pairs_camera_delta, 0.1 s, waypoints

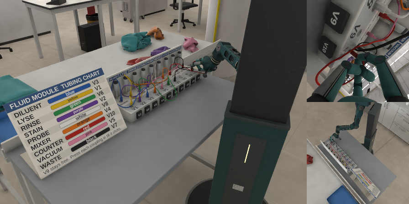R 246 -218 1552, -68 4 73, -33 -91 -25, 14, tips 0 29 106, 7 4 148, -7 4 149. Base. Camera 1625, 0 -84 -54

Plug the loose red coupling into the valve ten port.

position x=+2 y=+11 z=+5 rotation rx=-0.6 ry=+0.4 rz=-0.5 grip=+4 thumb thumb_x=+0 thumb_y=+0 thumb_z=+0 index index_x=-16 index_y=-9 index_z=-12 middle middle_x=+16 middle_y=-9 middle_z=-12 | base forward=+0 left=+0 turn_left=+0.0
